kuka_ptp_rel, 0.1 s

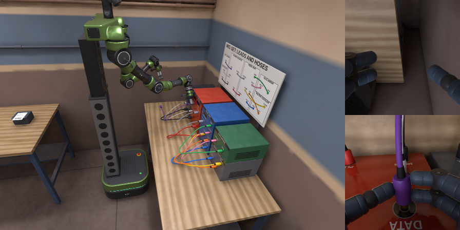R joints -27 39 53 -39 -103 -67, 649 -16 192, 11 0 -99, -2 100 0, 15, tips 0 -16 129, 12 16 130, -12 16 130. L joints 28 -3 125 -20 -83 -125, 462 432 281, 34 -6 -94, 17 99 0, 60, tips 0 39 138, 12 -38 139, -12 -38 139. Torso joints 754. Base. Camera 145 -1390 1061, 20 80 -56, 98 -21 4

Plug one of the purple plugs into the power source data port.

R: PTP_REL {A1 0.04, A2 0.22, A3 -0.36, A4 0.01, A5 0.13, A6 0.05}
R: GRIP(0.3)
L: GRIP(60.3)
